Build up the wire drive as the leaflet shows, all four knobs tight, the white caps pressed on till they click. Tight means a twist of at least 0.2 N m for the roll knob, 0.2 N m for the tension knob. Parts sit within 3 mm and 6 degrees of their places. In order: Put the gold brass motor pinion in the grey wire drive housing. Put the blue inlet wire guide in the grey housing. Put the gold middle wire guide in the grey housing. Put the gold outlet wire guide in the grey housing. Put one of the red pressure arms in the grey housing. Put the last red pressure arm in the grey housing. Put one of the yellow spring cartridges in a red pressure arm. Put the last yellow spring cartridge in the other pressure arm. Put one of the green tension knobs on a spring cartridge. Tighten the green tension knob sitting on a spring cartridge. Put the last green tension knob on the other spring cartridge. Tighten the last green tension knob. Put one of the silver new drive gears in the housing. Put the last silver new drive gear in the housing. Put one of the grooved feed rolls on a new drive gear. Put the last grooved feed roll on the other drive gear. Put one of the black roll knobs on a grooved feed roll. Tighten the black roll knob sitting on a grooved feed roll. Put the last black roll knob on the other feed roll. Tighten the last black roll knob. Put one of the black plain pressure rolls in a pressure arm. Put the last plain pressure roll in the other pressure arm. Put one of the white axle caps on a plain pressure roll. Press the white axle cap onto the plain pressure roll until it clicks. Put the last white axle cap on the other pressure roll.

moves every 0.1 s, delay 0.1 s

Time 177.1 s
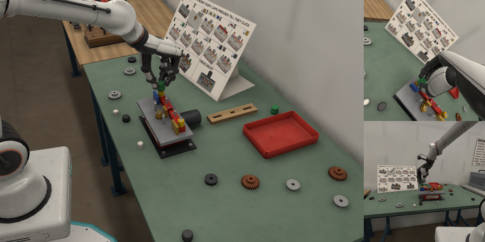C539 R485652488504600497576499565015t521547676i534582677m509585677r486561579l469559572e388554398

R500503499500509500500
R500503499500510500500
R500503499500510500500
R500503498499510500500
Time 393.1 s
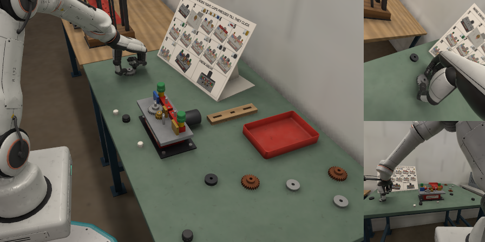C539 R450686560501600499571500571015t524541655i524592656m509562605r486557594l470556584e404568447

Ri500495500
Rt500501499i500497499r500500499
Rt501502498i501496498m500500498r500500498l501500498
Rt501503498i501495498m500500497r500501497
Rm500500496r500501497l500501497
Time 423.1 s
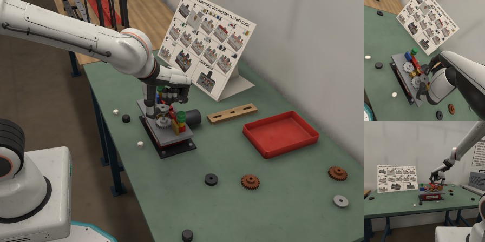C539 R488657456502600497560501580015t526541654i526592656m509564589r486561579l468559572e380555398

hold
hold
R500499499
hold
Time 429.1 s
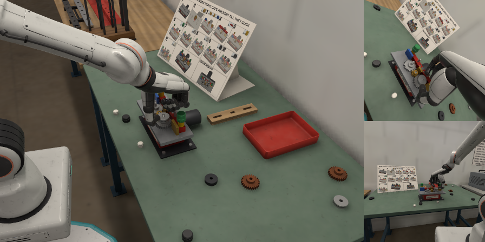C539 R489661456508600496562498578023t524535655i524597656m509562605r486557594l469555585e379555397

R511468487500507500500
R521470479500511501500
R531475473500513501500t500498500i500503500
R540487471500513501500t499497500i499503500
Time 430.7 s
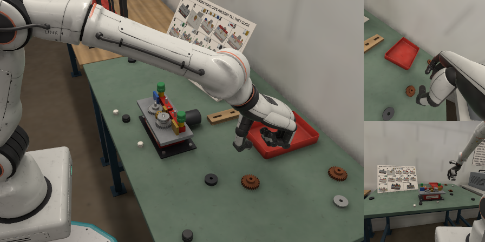C539 R555656414500600498596500529028t523532655i523600657m509562605r486557594l469555585e423560401

R547516482500510499500
R547515483500510498500
R547515482500510498500
R547514482500510498500
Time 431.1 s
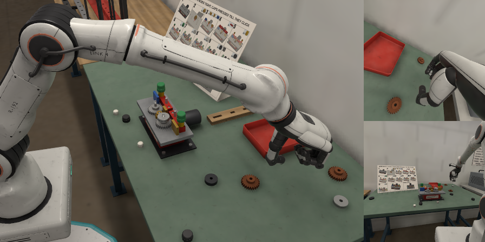C539 R576663406499600498599502514028t523532655i523600657m509562605r486557594l469555585e442570399

R547515482500510498500
R545518483500509498500
R542522484499507498500
R535525486499504498500
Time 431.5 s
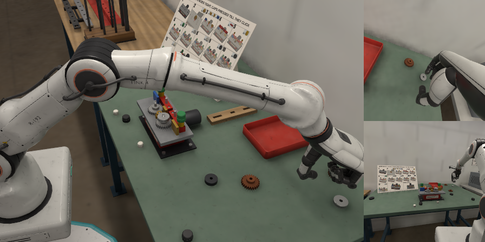C539 R596670398498600499600502500028t523532655i523600657m509562605r486557594l469555585e459586397

R526526490500502498500
R518520493
R511513496
R505506499
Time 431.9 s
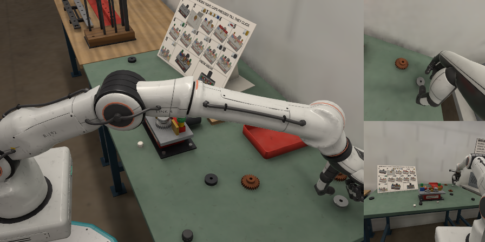C539 R606679393498600499600502497028t523532655i523600657m509562605r486557594l469555585e470603395

hold
hold
hold
hold
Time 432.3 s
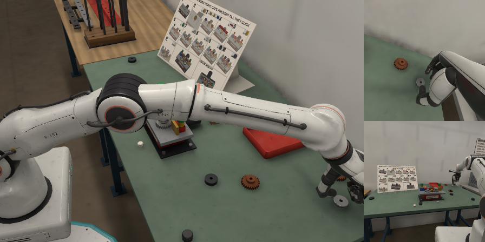C539 R607680393500600499600500497028t523532655i523600657m509562605r486557594l469555585e471605395

hold
R499499501
hold
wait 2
R498505499
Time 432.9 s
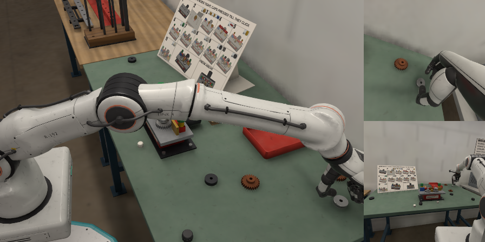C539 R608680393500600499600500497028t523532655i523600657m509562605r486557594l469555585e471605395

R498510499
R497514499
R497512499
R498509499
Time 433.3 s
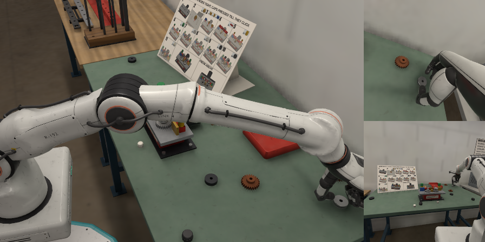C539 R607685393499600499600500497028t523532655i523600657m509562605r486557594l469555585e471605395

R499505500
R499503500
R499501500
hold
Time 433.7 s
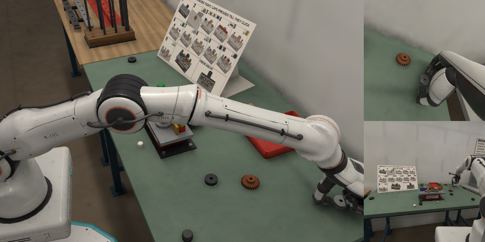C539 R607688393500600499600500497028t523532655i523600656m509562605r486557594l469555585e471606395

Ri500501500
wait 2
R499500500t501508500i500496500
R498500500
Ri501496500
Ri500496501
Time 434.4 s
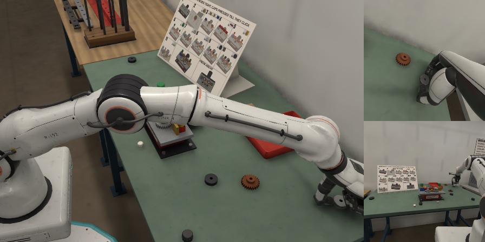C539 R607688393500600499600500497021t524538655i524597656m509562605r486557594l469555585e471605395

Ri500496501
Rt500496500i500499501
Rt500504498i501494498m500500499r500501498l501500499
Rt501512495i502488494m500499495r500500496l501501496
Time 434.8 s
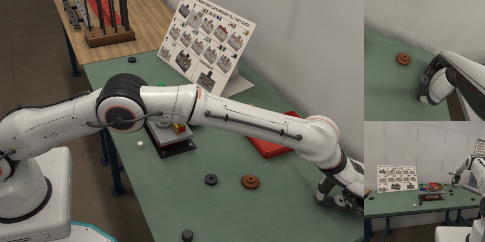C539 R607688393500600499600500497019t524538655i524594657m509562605r486557594l469555585e471605395

Rt501519493i503483492r500500496
Rt502517494m500500495r500500496l501501496
Rt502519494i503483494m500500495r500500496l501501497
Rr500501496l501501497
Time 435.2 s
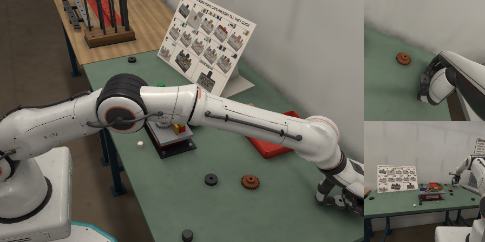C539 R606688393500600499600500497015t523541654i525591655m509562599r486557589l470557580e471605395

Rt503519493i503483493m500500496r500501496l500501497
Rm500500496r500501496l500500497
Rm500500496r500501496l500501497
Rm500501496r500501496l500501497
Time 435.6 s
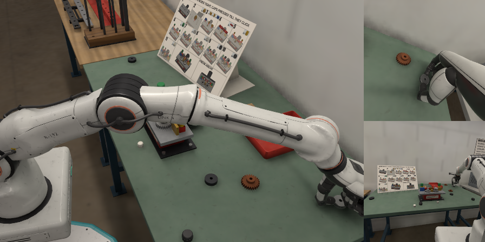C539 R606688393500600499600500497014t523541654i525591655m509561593r486558584l470558576e471605395

hold
Rm500502498r499502498l500501498
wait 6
R499498500
R499496500
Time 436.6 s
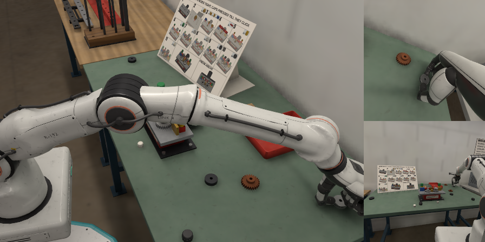C539 R606688393500600499600500497015t523541654i525591655m509564589r486560580l469559572e471605395

R499493500
R500491500
R500493500
hold
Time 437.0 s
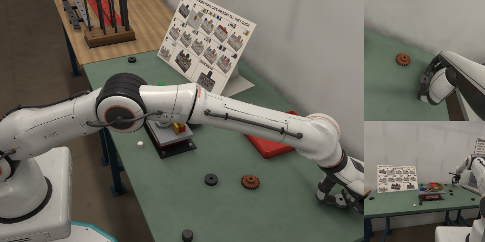C539 R607686393500600499600500497015t523541654i525591655m509564589r486560580l469559572e471605395

hold
R496494501
R493488502500499500500
R490480502
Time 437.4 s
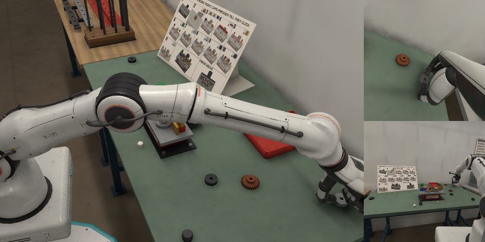C539 R606686393500600499600500497015t523541654i525591655m509564589r486560580l469560572e470604395

R486476503500498500500
R478472505500496500500
R470471509499494500500
R463473513499493500500
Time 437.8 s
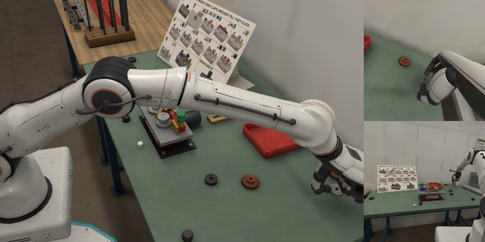C539 R600676394500600499600500501015t523541654i525591655m509564589r486560580l469560572e464593396

R459478517500492501500
R456481518500492501500
R455482518500492501500
R456483518500491501500t504519492i503484493r500501499
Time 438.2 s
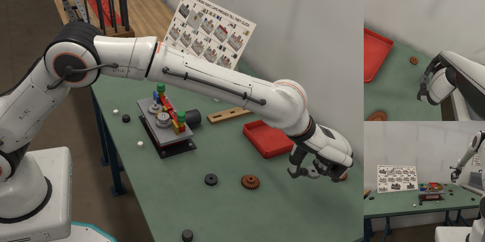C539 R583666401502600497599498512015t523541654i525591655m509564589r486560580l469559572e449576398

R457483518500491502500
R457482518500491502500
R457480518500491502500
R456482519500491502500
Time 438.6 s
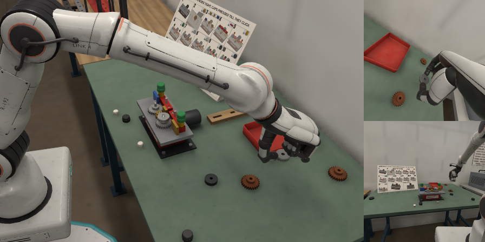C539 R565659410503600497597498525015t525541654i525591655m509564589r486561579l469560572e432565400

R456485520500492502500
R455489521500492501500
R455493522501492501500
R455495522501493502500
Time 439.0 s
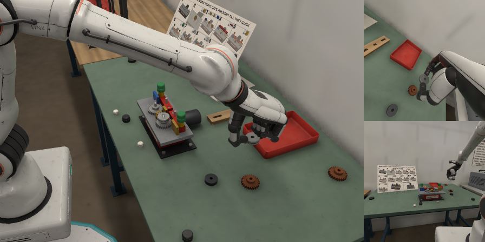C539 R546653419504600496593498537015t525541654i525591655m509564589r486561579l469560572e415558401

R454496522500493502500
R454497522500493501500
R454498523500493501500
R455498522500492502500
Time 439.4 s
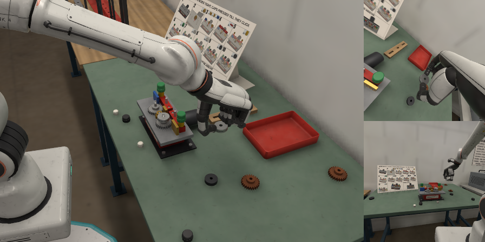C539 R526651429505600496589498546015t525541654i525591655m509564589r486561579l469560572e398555402

R455498522500492502500
R456497522501493501500
R456497522501493501500
R458498526500493502500
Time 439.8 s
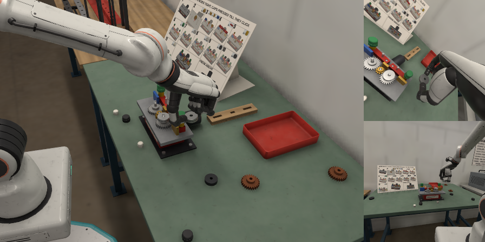C539 R506651439505600496583498556015t525541654i525591655m509564589r486561579l469560572e382555399

R462501531500493502500
R469504537500494501500
R474507540501495501500
R480509540501496501500
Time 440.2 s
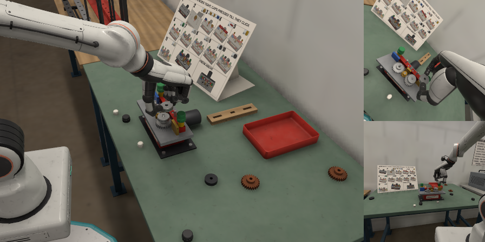C539 R490651452506600496577498563015t525541654i525591655m509564589r486561579l469560572e372556394

R485510536501496501500
R488512529
R491513522
R495510515
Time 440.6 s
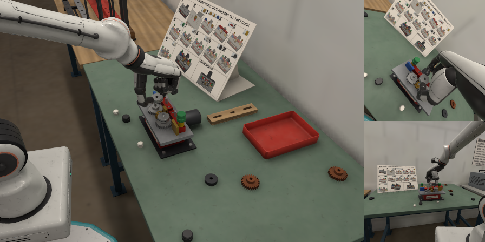C539 R483656468505600496574499567015t525541654i525591655m509564589r486561579l469560572e376556392

R497506510
hold
R499501501
hold
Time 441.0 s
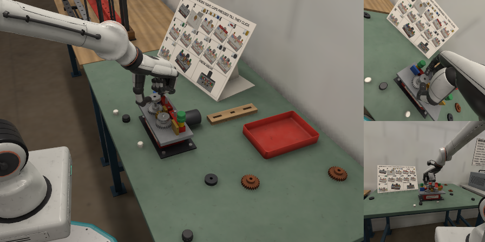C539 R482659472505600497574499567015t525541654i525591655m509564589r486561579l469560572e379555393

hold
hold
hold
R501499498
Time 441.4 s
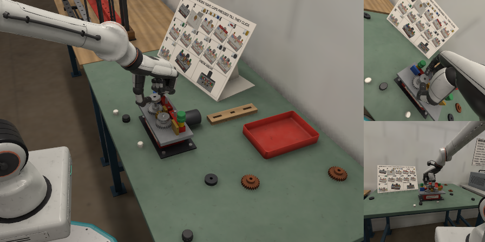C539 R482660473505600497574498567015t525541654i525591655m509564589r486561579l469560572e379555393

hold
hold
hold
R500500499499499502500
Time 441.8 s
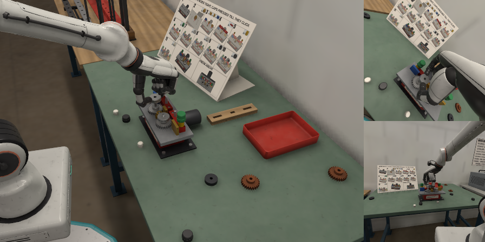C539 R482659472505600497574498567015t525541654i525591655m509564589r486561579l469560572e379555393

R500500500499499503500
R500500500499500503500
hold
R500499499500500500500
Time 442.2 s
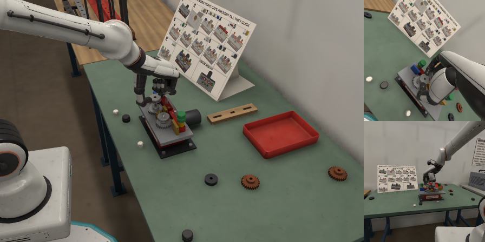C539 R482660472501600496574502568015t525541654i525591655m509564589r486561579l469560572e381555394

hold
hold
R499500500
R499502501
R499503500
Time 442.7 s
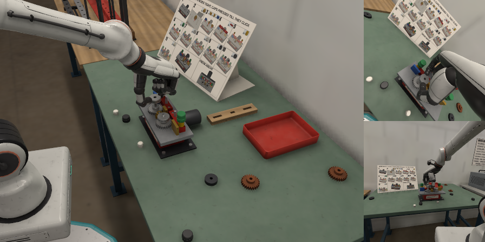C539 R482660472502600496574502568015t525541654i525591655m509564589r486561579l469560572e381555394

R500503499
hold
hold
hold
R500502500500497500500
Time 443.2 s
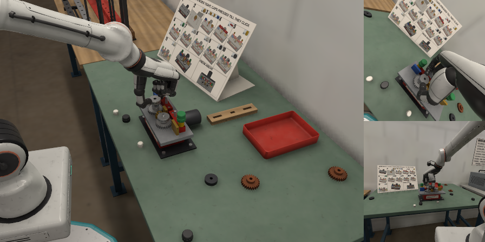C539 R482661472502600496574502568015t525541654i525591655m509564589r486561579l469560572e381555395

R500504500500494500500
R501504499500495500500
R500502499
R500501499
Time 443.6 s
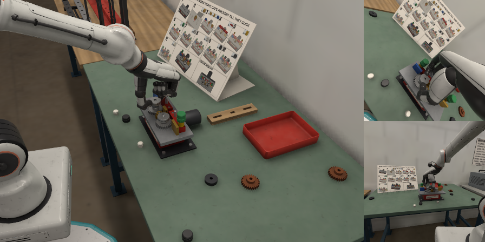C539 R482663473502600495569502572015t525541654i525591655m509564589r486561579l469560572e383555396

R499501500
R500501500
hold
hold
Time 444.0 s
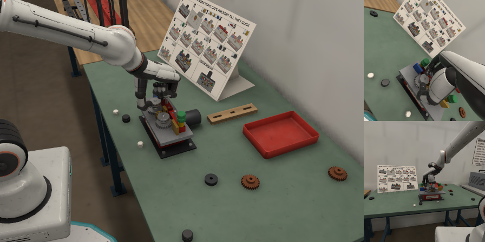C539 R482664473502600495569502572015t525541654i525591655m509564589r486561579l469560572e383555396

hold
R500501499
R500503498t502519491i503484494
hold
hold
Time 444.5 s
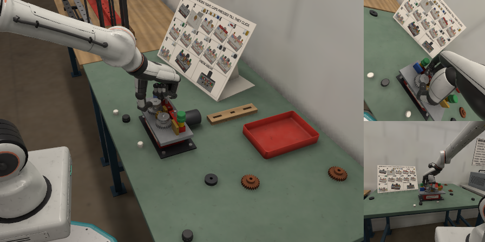C539 R482664472502600496569502572015t525541654i525591656m509564589r486561579l469560572e383555396

hold
Rt501510496i501491497
Rt500499500i500499500
Ri500501500
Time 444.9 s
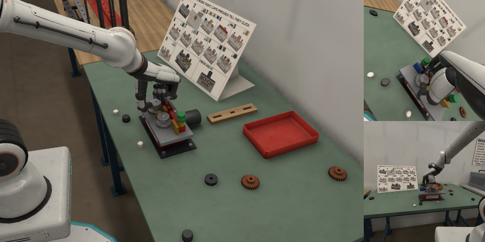C539 R482665472502600496569502572015t525541654i525592656m509564589r486561579l469560572e383555396

Rt500498500
Rt500498500i500502500
R499500499t500497500i500502499
Rt499497500i499504499
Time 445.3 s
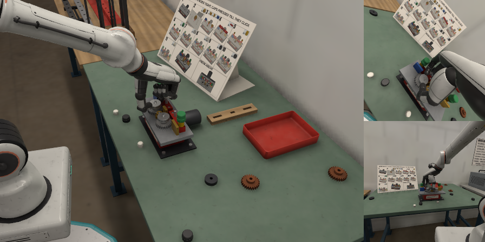C539 R482665472502600495569502572018t525539654i525594657m509564589r486561579l469560572e383555396

Ri499503500m500499505r500499502l501498503
Rm500498510r500499505l500498505
Rm500498510r500496507l501497508
Rm500500508r500498508
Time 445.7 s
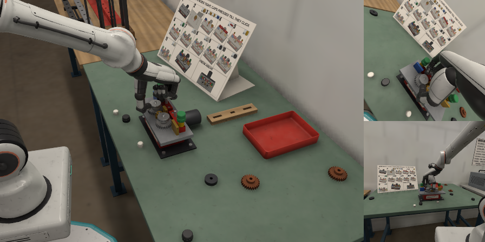C539 R482665472502600496569502572022t524536654i524598656m509562595r486560582l469558575e383555396

R500498499t500499501m500500506r500500505l500500504
Rr500500506l500500502
Rm500500503r500500503l500500502
Rr500500503l501499503
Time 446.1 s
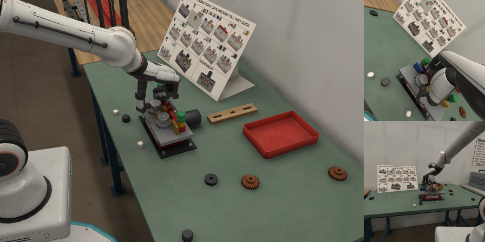C539 R482664472502600496569502572023t524535655i524598656m509562604r486558590l469556581e383555396

Rr500500502
hold
R499496499
R498489499500501500500
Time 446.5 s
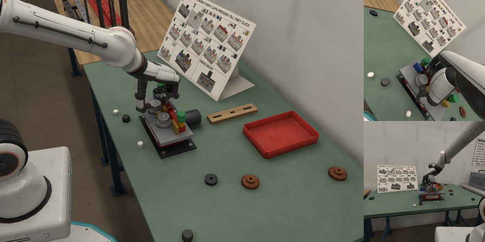C539 R481664472502600495569502572024t524535655i524598656m509562605r486557594l470555584e383555396

R497481499500504500500
R495475498500508500500
R493475498500512500500
R492479499500516500500
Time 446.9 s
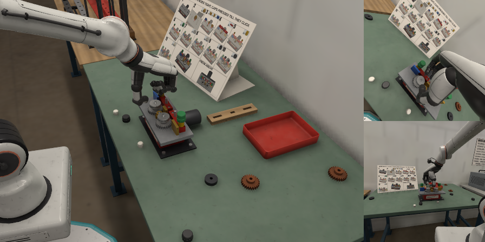C539 R480656472502600496575502566024t524535655i524598656m509562605r486557594l470555584e379555393

R492485500500518500500
R492492502500518500500
R492497503500518500500t498495503i498505503
R492499504499518500500t495491512i497511513
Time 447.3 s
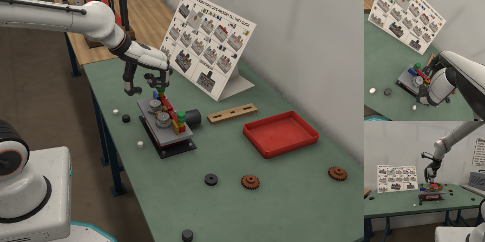C539 R476651472501600497590501543024t524535655i524598656m509562605r486557594l470555584e375557387

R492499504499518500500t497488518i497515521
R492500504500519500500t502485516i499512515
R492500504500519500500t502485509i500515507
R492500504499518501500t501481503i501517501
